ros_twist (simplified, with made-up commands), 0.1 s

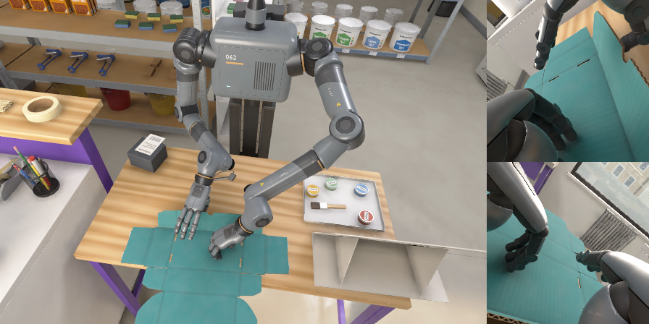R 499 -122 855, 16 -4 -99, 95 -26 17, 96, tips 16 16 108, 32 135 105, 6 142 111, -21 136 106. L 570 -21 819, 0 0 -100, -40 92 0, 30, tips 16 -24 124, 26 -71 125, 6 -70 124, -15 -70 121. Base. Camera 1028 69 1752, -68 -6 -73, -12 99 3

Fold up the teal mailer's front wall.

right_twist: {linear: {x: 0.043, y: -0.002, z: 0.009}, angular: {x: 0.04, y: 0.13, z: 0.02}}
right_gripper: {position: 0.096}
right_thumb: {thumb_x: 0.000, thumb_y: 0.000, thumb_z: 0.000}
right_index: {index_x: 0.000, index_y: 0.000, index_z: 0.000}
right_middle: {middle_x: 0.000, middle_y: 0.000, middle_z: 0.000}
right_ring: {ring_x: 0.000, ring_y: 0.000, ring_z: 0.000}
left_twist: {linear: {x: 0.000, y: 0.000, z: 0.000}, angular: {x: 0.00, y: 0.00, z: 0.00}}
left_gripper: {position: 0.034}
left_thumb: {thumb_x: 0.000, thumb_y: 0.000, thumb_z: 0.000}
left_index: {index_x: 0.000, index_y: 0.000, index_z: 0.000}
left_middle: {middle_x: 0.000, middle_y: 0.000, middle_z: 0.000}
left_ring: {ring_x: 0.000, ring_y: 0.000, ring_z: 0.000}
cmd_vel: {linear: {x: 0.000, y: 0.000}, angular: {z: 0.00}}
